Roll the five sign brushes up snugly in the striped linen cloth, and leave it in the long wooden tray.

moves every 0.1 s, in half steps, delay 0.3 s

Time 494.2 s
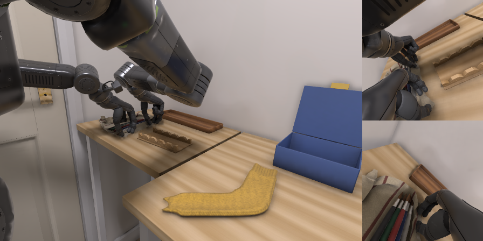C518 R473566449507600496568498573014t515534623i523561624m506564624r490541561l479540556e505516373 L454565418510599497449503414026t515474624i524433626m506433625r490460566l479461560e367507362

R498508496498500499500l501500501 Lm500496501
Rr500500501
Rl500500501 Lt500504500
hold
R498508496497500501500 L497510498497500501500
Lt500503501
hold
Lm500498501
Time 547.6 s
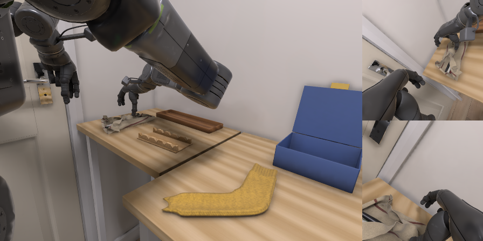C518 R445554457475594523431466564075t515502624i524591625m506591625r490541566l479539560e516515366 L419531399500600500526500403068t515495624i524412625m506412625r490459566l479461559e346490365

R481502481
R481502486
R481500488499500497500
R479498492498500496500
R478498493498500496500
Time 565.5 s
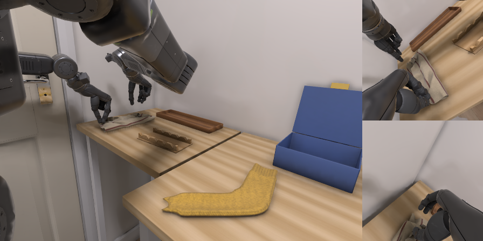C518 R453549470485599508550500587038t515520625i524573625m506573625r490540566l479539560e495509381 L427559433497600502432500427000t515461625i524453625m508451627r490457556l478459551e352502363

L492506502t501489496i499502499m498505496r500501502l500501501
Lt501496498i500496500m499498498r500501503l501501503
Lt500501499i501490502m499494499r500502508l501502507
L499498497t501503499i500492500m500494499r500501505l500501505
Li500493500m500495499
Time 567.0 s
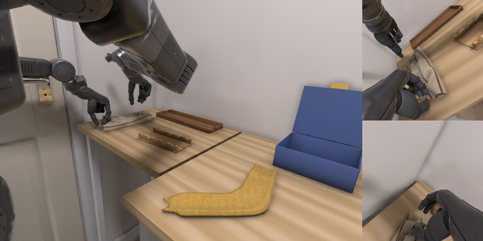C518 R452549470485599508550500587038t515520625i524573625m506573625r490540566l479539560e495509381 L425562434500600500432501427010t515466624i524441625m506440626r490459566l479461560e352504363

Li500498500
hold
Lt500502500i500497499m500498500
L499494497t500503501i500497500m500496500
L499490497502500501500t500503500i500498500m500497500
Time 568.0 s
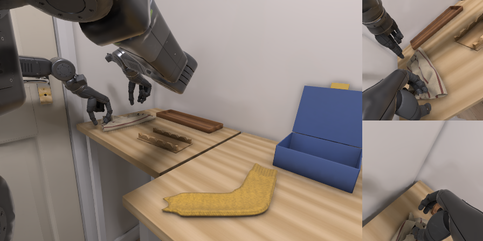C518 R452549470485599508550500587038t515520625i524573625m506573625r490540566l479539560e495509381 L425561434499600501432500427024t515473624i524434625m507434626r490460566l478461560e351503363

L502460520515500514500t500502500i500498500m500498500
L502464523515500514500t500504500i500497500m500497500
L502474515511500512500
hold
hold
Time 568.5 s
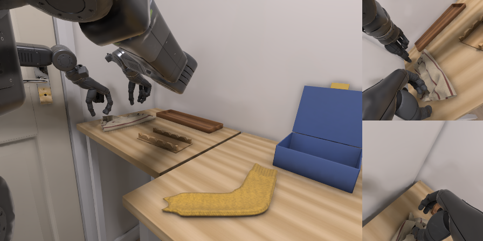C518 R452549470485599508550500587038t515520625i524573625m506573625r490540566l479539560e495509381 L424552437490599509432500427034t515478624i524429625m507429626r490460566l478461560e352496365

L497496498
hold
hold
R500504500499502497500i500499500 L500504507498500499500t500499500i500501500
R499514502496506495500t500501500i500498500m500499500 L500508519498500496500t500498500i500502500m500502500
R497524508494510491500t500505499r500500499l500500499 L500514533494500494500t501495499m500503499
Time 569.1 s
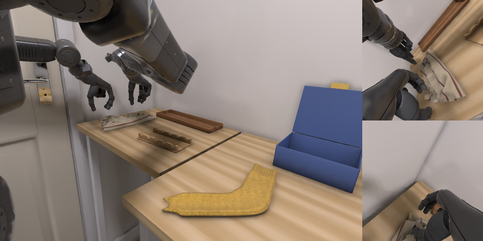C518 R452549470485599508550500587038t515520625i524573625m506573625r490540566l479539560e495509381 L424549440485598514432500427038t515480624i524427625m507427626r490460566l478461560e354494366

R496532510493512489500t500502500r499500500l501500500 L500518540494500494500t500498500m500502500
R495536508495510490500t500503500i500498500m500499500r500500499l500500499 L502524534494500494500t500497500i500501500m500502500
R498536503495508492500t500499500i500499500r500500501l500500501 L499528523t500494499i500503499m500503499r500500498l501500498
R500534500 L498530511499500497500t500501500i500501500m499500500r500500501l501500500
R499532497i500501500 L499530502t500502500m500499500r500500501
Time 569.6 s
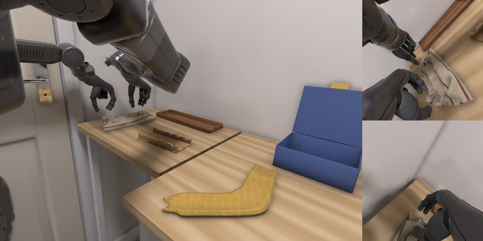C518 R453554472490599506554501584034t515523624i524572625m506572625r490540566l479539559e490509383 L425552446488599511432500427032t515476624i524429625m507429625r490460566l478461560e361495366

R498528496501500498500 L499526497l500500501
R497520498l500500499 L499518497
R498510499 L497510498
hold
hold
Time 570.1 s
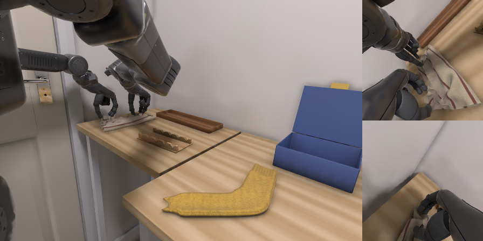C518 R453562472494600504557501582034t515523624i524571625m506572625r490540567l478539560e485511383 L425559449490599509432500427031t515476624i524430625m506430625r490460566l479461560e368499365

hold
hold
hold
hold
L499498494
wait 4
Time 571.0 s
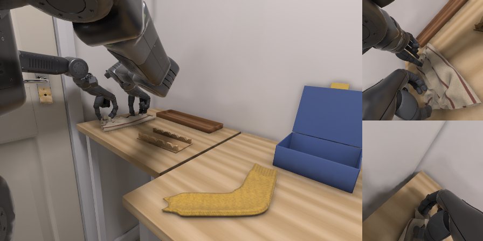C518 R453564473494600504557500582034t515523624i524571625m506572625r490540567l478539559e484512383 L425561449490599509432500427032t515477624i524430625m507430625r490460566l479461560e369500364

Rt500502500i500497500m500498500 Lt500498500i500502500m500503500
Rt500504500i500495500m500496500 Lt500495500i500504500m500505500
Ri500495500 Li500504500
Rt500504500i500495500m500496500 Lt500496500i500505500m500505500
Rt500503500i500495500m500496500 Lt500497500i500505500m500505500
Rt500503500i500495500m500496500 Lt500497500i500505500m500505500
Rt500503500i500495500m500496500 Lt500497500i500505500m500505500
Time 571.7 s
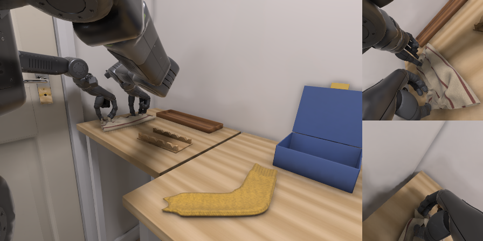C518 R453564473494600504557500582027t515526624i524567625m506568625r490540567l478539559e484512383 L425561449490599509432500427023t515472624i524434625m507434625r490460566l479461560e369500364

Rt500504500i500495500m500496500 Lt500496500i500505500m500505500
Ri500495500m500496500 Li500505500m500505500
Rt500504500i500494500m500496500 Lt500496500i500505500m500505500
Rt499504500i500494500m500496500 Lt500496500i500505500m500505500
Rt499504500i500494499m500496500 Lt500496500i500505500m500505500
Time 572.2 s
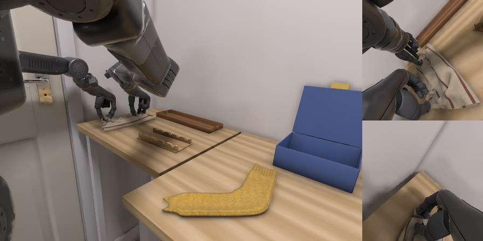C518 R453564473494600504557500582015t515531624i524559626m506562625r490540567l478539559e484512383 L425561449490599509432500427011t515468624i524441625m507442625r490460566l479461560e369500364

Rt500504500i500494499m500496500 Lt500496500i500506500m500505500
Rt500504500i500494499m500496500 Lt500496500i500506499m500505500
Rt500505500m500496500 Lt500496500i500506499m500505500
Rt500505500m500495500 Lt500495500
Rt500506500m500495500 Lt500494500
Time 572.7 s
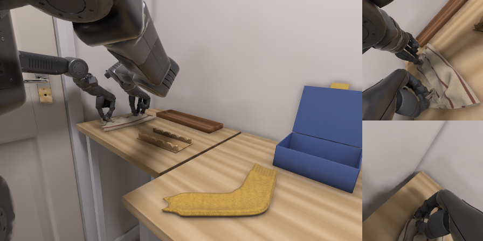C518 R453564473494600504557500582003t515536624i524551625m506556625r490540567l478539559e484512383 L425561449490599509432500427000t515462624i524449626m507450626r490460566l479461560e369500364

Rt500507500m500495500 Lt500493499
Rt500508499m500495499 Lt500492499
Rt501506498m500497498r500500499 Lt501493498i499502499m499503498
Rt502512496i498495498m499494497r500500498l501500499 Lt501488496i498505498m499505497r500500498l500500498
Rt502517493i497493497m499492495r500500497l501500497 Lt502483493i497507497m499508495r500500497
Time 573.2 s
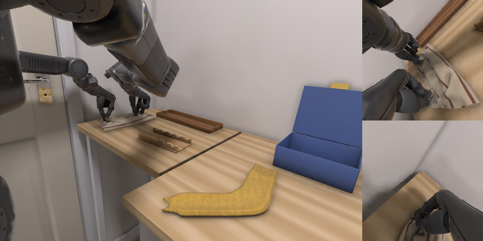C518 R453564473494600504557500582000t514538626i525549625m506551627r490540567l478539559e484512383 L425561449490599509432500427000t515461626i524453625m507452626r490460566l479461560e369500364

Rt502519493i497492497m499491496r500500497 Lt502481493m499508496l501500497
Rr500500497 Lr500500497
Rr500500497l501501498 Lr500500497l501499497
Rr500500497l501501498 Lr500500497
Rr500500497l500501498 Lr500500497l500500498
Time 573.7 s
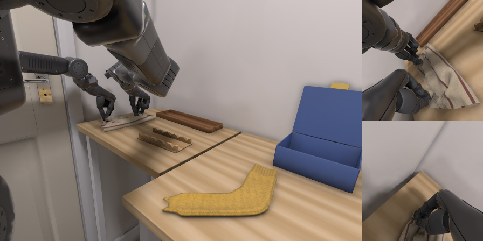C518 R453564473494600504557500582000t514540625i525549625m506550626r490540563l479539557e484512383 L425561449490599509432500427000t514460625i523455624m507453626r490460563l479461557e369500364

Rr500500497l500500498 Lr500500497l500500498
Rl500500498 Ll500500498
Rr500501497l500501498 Lr500499498l500499498
Rl500501498 Ll500499498
Lr499499498
Rr500501499l500501499 Lr499499499l500499499
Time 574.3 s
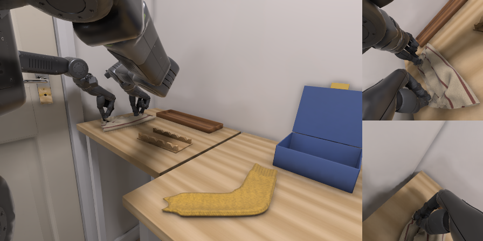C518 R453564473494600504557500582000t514540625i525548625m506550626r490540559l479540553e484512383 L425561449490599509432500427000t514459625i523455624m507452626r491460558l479460553e369500364

hold
Rr499502499 Lr500498499
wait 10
R494492501502500501500 L495492497
R491486506504500505500 L489488498502500501500
R489480510 L487486499
R489480510504500505500 L485488498
R489482510506500506500 L489488495502500501500
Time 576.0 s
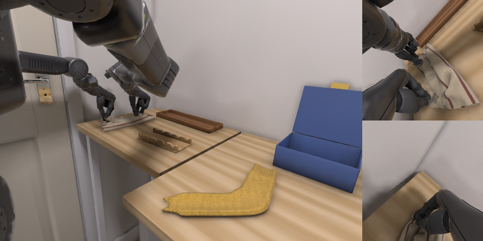C518 R452564473494600504557500582000t514540625i525548625m506550626r490543556l478542551e484512383 L425561449490599509432500427000t514459625i523455624m507452626r490457556l478459551e368500364

R489484510505500508500 L488486497
hold
hold
hold
hold
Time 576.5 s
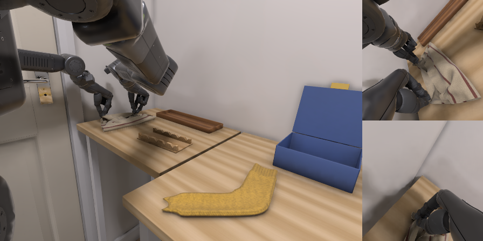C518 R450560476489599508557500582000t514540625i525548625m506550626r490543556l478542551e483510384 L422558449489599511432500427000t514459625i523455624m507452626r490457556l478459551e364499365

R503494495 L502496494
R505492492 L505496489
R510488488 L509494482
R512486484 L514494478498500499500
R518486483 L517492477e497494501
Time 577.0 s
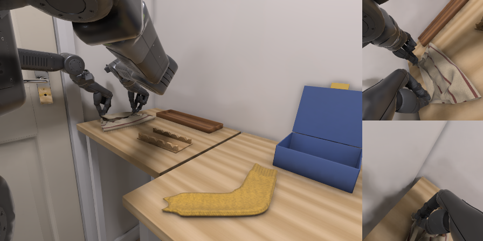C518 R450560476488599508557500582000t514540625i525548625m506550626r490543556l478542551e483510384 L422558449489599511432500427000t514459625i523455624m507452626r490457556l478459551e364499365

R518488483 L518494476499500497500e496494502
R519490481 L518494478
R517492480 L519496477
R517496480 L519496477
R517496480 L519496477
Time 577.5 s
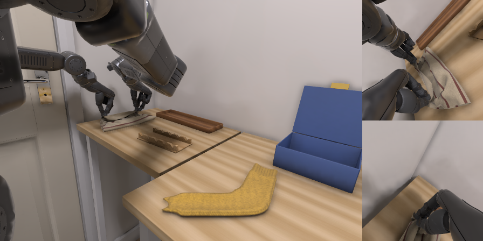C518 R454557473488599508557500582000t514540625i525548625m506550626r490543556l478542551e489511382 L426557444490599510432500427000t514459625i523455624m507452626r490457556l478459551e362498365

R518496478 L519496477
R517496480 L518496478
R515496484 L514498481
R509496489 L511498486
R504498493
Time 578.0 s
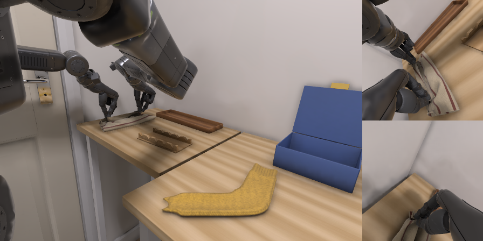C518 R458557468488599508557500582000t514540625i525548625m506550626r490543556l478542551e495512379 L431557440490599510432501427000t514459625i523455624m507452626r490457556l478459551e362498365

R500498496
hold
hold
R502500494502500501500 L502498494
R505502492 L505502492501500503500
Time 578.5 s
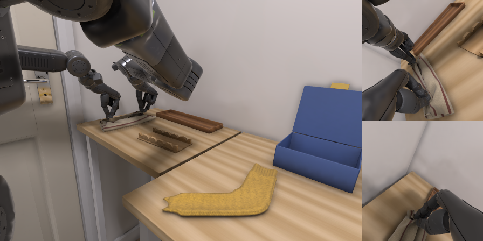C518 R460557467488599508557500582000t514540625i525548625m506550626r490543556l478542551e499513378 L433557438490599510432501427000t514459625i523455624m507452626r490457556l478459551e362498365

R510506488502500504500e523502491 L510506488504500505500
R511504486506500506500 L514506485506500506500
R516504482506500506500 L514504481506500506500
R516500482505500508500 L514500481506500506500
R519500481505500508500 L516500479507500507500
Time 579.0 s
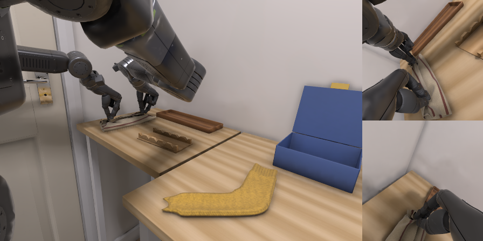C518 R462558465487599509557500582000t514540625i525548625m506550626r490543556l478542551e501513377 L435558437488599511432500427000t514459625i523455624m507452626r490457556l478459551e363499365

R518498483506500509500 L516498482507500507500t503483494
R512500484506500506500 L515498484506500506500
R510498488504500505500 L510498488504500505500
hold
hold
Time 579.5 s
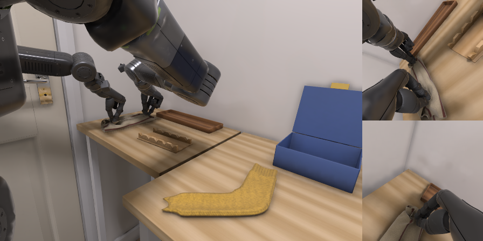C518 R466559462480597514557500582000t514540625i525548625m506550626r490543556l478542551e509515372 L439559433483597516432500427000t514459625i523455624m507452626r490457556l478459551e364499365

hold
hold
hold
R500492496 L500494496
R502488494 L503490492
R505482492 L506482490e503486502
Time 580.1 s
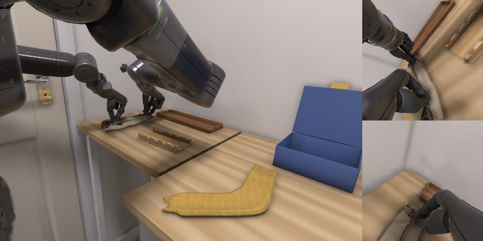C518 R467559461479597515557500582000t514540625i525548625m506550626r490543556l478542551e511515370 L440559432481597518432500427000t514459625i523455624m507452626r490457556l478459551e366499365

R506480490498500499500 L506480490499500497500
R510478488 L507478488
R510480488499500497500 L509482486
R510482488 L510482488498500499500
R510486488 L511484486
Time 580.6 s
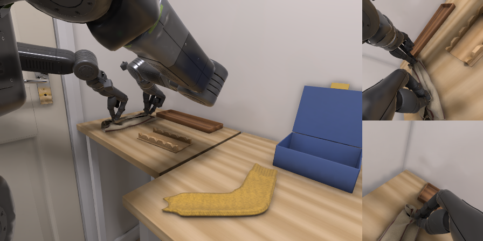C518 R468556460479597514557500582000t514540625i525548625m506550626r490543556l478542551e513514369 L441556431482597518432500427000t514459625i523455624m507452626r490457556l478459551e366497365

R511488486 L511486486
R512488484 L512488484
R511490486 L511490486
R511490486 L511490486
R510492488 L510492488
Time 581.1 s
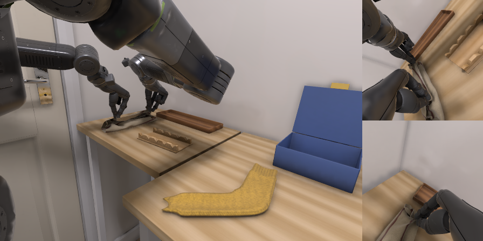C518 R471553457480597514557500582000t514540625i525548625m506550626r490543556l478542551e516512368 L444553428483597516432500427000t514459625i523455624m507452626r490457556l478459551e366496366

R506492490 L506494490
R503494495 L503496492
hold
hold
hold
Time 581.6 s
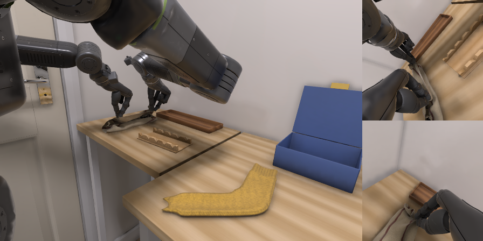C518 R474552454480597514557500582000t514540625i525548625m506550626r490543556l478542551e519511366 L447551425483597516432500427000t514459625i523455624m507452626r490457556l478459551e367495366

hold
R500496496 L500496496
R504494493 L504494493
R509492489 L509492489
R511492486498500499500 L511492486
R512492484 L511492486498500499500
